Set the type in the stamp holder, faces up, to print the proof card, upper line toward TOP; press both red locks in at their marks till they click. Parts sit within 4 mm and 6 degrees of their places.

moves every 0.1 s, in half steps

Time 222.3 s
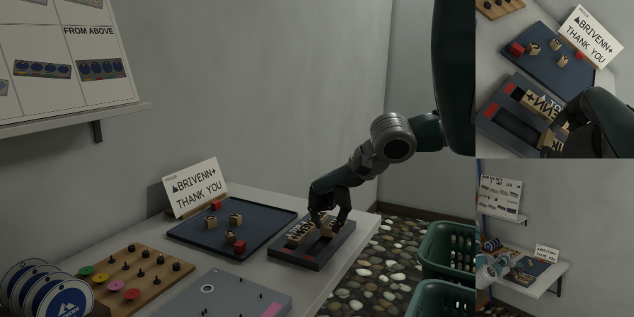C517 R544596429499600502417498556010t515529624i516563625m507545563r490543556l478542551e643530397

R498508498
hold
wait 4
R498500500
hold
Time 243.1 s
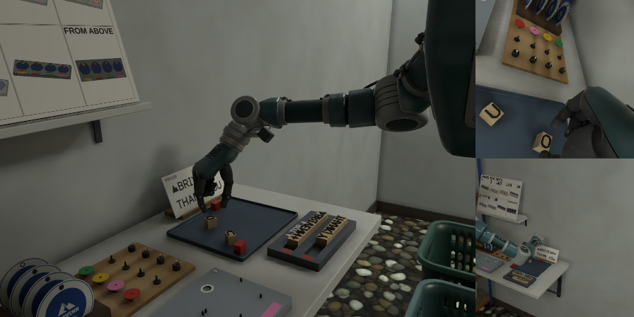C517 R484593451500600499413499452018t515524624i515570626m506543574r490540566l479539560e580535438

R478516504502486500500
R494512501
hold
hold
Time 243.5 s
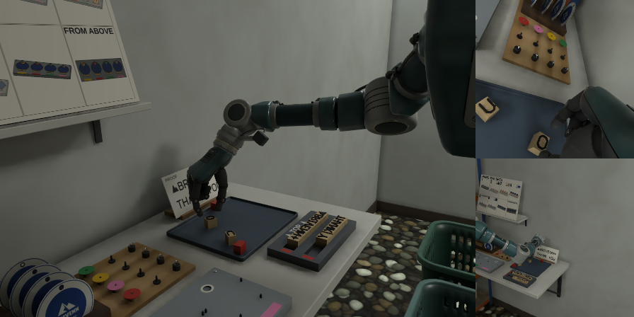C517 R481596452500600500416500446018t515524624i515570626m506543574r490540566l479539560e574537437

hold
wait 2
R503498495
hold
R502498498
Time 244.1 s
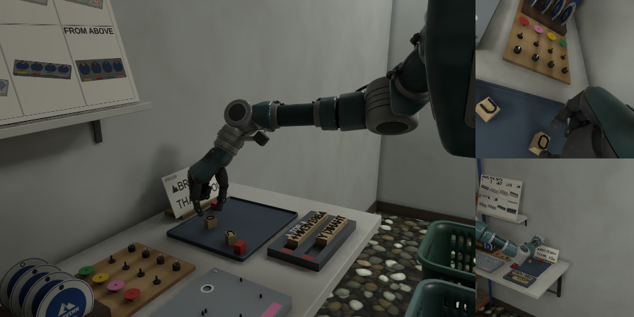C517 R482596452500600500416500446018t515524624i515570626m506543574r490540566l479539560e575537437

hold
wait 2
R502502498
R500508498
R500512498
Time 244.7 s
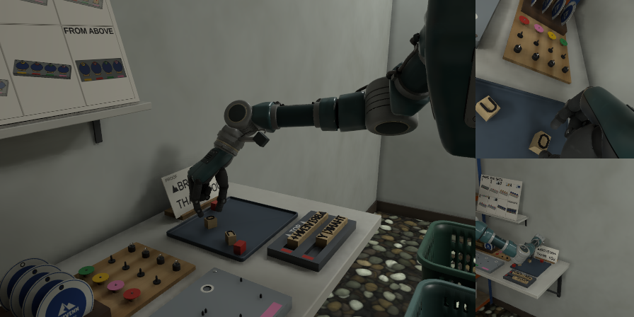C517 R481597452500600500416500446018t515524624i515570626m506543574r490540566l479539560e575537437

R500510498
R502508498
R502508498
R501508496
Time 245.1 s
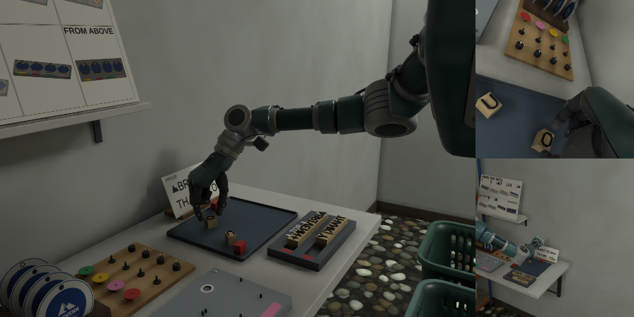C517 R481599453500600500416500446018t515524624i515570626m506543574r490540566l479539560e574538436

R499508496
R500510498
R502508498
R501504496
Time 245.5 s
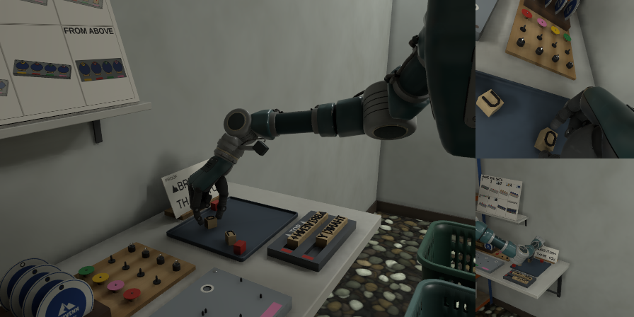C517 R481601452500600500416500446018t515524624i515570626m506543574r490540566l479539560e574539436

hold
hold
hold
Rt500505500i500494500
hold
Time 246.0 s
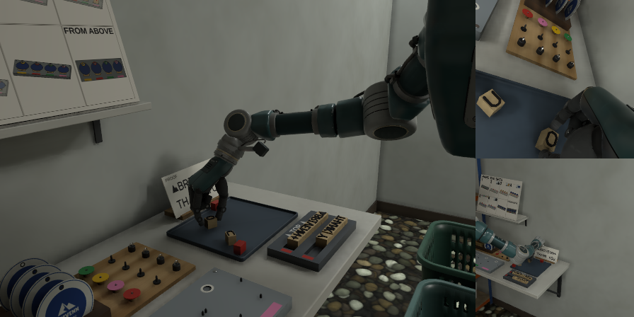C517 R481601452500600500416500446014t515526624i515567626m506543574r490540566l479539560e574539436

Ri500493499
Rt500504500i500493499
Rt500502500i500496499
Rt501506498i501493498m500500499r500500498l500500498
